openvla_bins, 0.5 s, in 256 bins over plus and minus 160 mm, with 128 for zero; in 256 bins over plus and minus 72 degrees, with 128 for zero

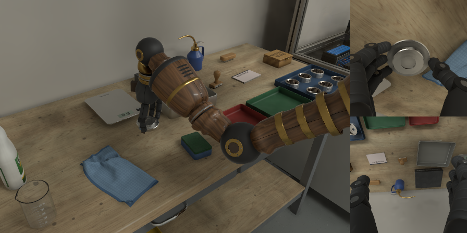R 224 -431 977, -1 83 55, -79 33 -51, 126, tips 0 -75 145, 23 74 147, 0 74 147, -23 74 147. L -87 12 940, -8 80 59, -21 57 -79, 66, tips 0 42 145, 23 -35 146, 0 -42 146, -23 -35 146. Camera 1522, 1 -83 -55

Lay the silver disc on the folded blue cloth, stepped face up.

128 128 128 128 128 128 255 128 128 128 128 128 128 128 128 128 128 128 128 87 180 61 125 104 104 104 128 128 128 128 128 128 128 128 128 128 128 128
